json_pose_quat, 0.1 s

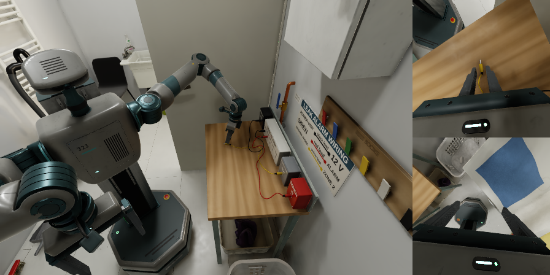R 512 -101 349, 0 0 -100, 0 -100 0, 128. L 197 614 46, -18 -10 -98, -47 88 0, 28. Base. Camera 816 -8 848, -60 44 -66, 65 76 -8
{"right": {"position": [0.512, -0.101, 0.349], "rotation": [0.001, 1.000, 0.000, -0.001], "gripper": 0.128}, "left": {"position": [0.197, 0.614, 0.046], "rotation": [0.102, 0.242, -0.965, 0.025], "gripper": 0.028}, "base": [0.000, 0.000, 0.000]}

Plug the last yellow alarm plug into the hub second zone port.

{"right": {"rotation": [0.000, 1.000, 0.000, 0.000]}, "left": {"position": [0.197, 0.614, 0.044]}}
